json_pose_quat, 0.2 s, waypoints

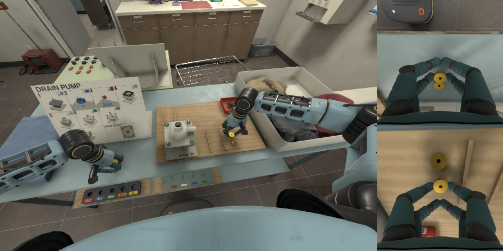R 438 -278 39, 0 -1 -100, 1 100 -1, 21, tips 19 -18 131, 19 20 132, -19 6 127, -19 -6 127. L 344 288 27, 1 0 -100, 0 100 0, 0, tips 19 10 128, 19 -6 126, -19 -18 131, -19 19 131. Base. Head -9 54. Camera 125 -11 583, 57 -9 -81, -15 -99 0
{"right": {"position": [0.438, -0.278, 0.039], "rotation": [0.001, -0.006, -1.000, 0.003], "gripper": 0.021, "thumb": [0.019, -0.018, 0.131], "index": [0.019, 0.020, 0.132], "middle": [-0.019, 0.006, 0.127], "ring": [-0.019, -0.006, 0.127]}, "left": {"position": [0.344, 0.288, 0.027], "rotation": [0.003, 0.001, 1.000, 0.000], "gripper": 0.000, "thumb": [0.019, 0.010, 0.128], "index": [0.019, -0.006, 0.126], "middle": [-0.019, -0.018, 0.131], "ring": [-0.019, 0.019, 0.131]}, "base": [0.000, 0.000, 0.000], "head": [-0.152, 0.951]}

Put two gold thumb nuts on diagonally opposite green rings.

{"right": {"position": [0.438, -0.278, 0.047], "gripper": 0.007, "thumb": [0.019, -0.014, 0.130], "index": [0.019, 0.010, 0.129], "middle": [-0.019, 0.010, 0.129], "ring": [-0.019, -0.010, 0.129]}, "left": {"position": [0.344, 0.288, 0.035], "rotation": [0.002, 0.002, 1.000, 0.000], "thumb": [0.019, 0.009, 0.127], "index": [0.019, -0.005, 0.125], "middle": [-0.019, -0.003, 0.125], "ring": [-0.019, 0.004, 0.125]}}
